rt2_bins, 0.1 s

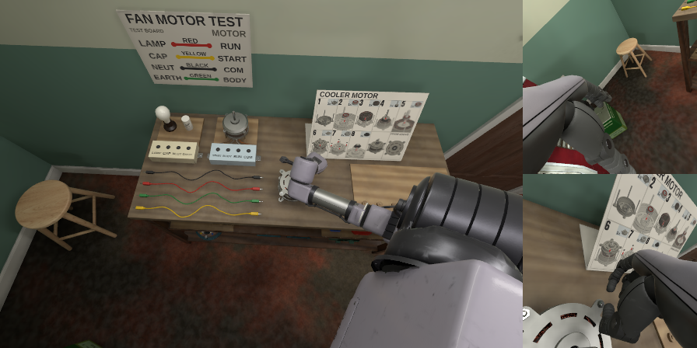R 266 -501 95, 1 0 -100, -10 -99 0, 8, tips 15 30 109, 22 63 109, 5 44 74, -11 40 66, -27 38 60. L 265 414 198, 0 0 -100, -99 -14 0, 96, tips 15 12 123, 26 -105 124, 5 -106 125, -16 -106 122, -40 -102 103. Base. Head -57 65. Camera 193 -51 953, 23 -35 -91, -84 -54 0

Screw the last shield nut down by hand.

0 128 128 126 128 128 148 233 128 128 128 128 128 128 128 128 128 128 128 128 128 128 128 128 128 128 128 128 128 0 128 128 128 128 128 128 128 128 128 128 128 128 128 128 128 128 128 128 128 128
